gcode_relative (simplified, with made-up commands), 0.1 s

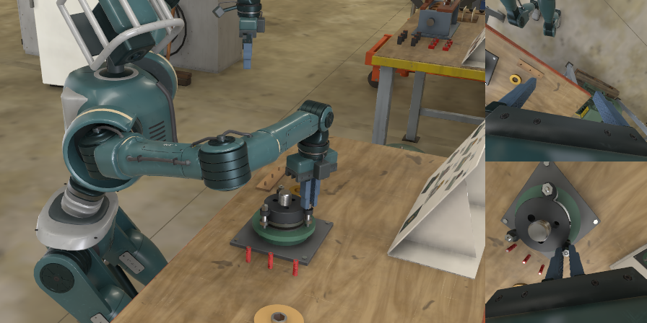R 485 -145 107, 0 0 -100, 81 59 0, 12. L 326 328 295, 0 0 -100, 0 100 0, 110. Base. Camera 371 -1418 822, -3 90 -44, 100 4 2

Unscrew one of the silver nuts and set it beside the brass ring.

T1 G91 G1 X0.0 Y0.0 Z0.0 A0.0 B0.1 C12.2 S0.3
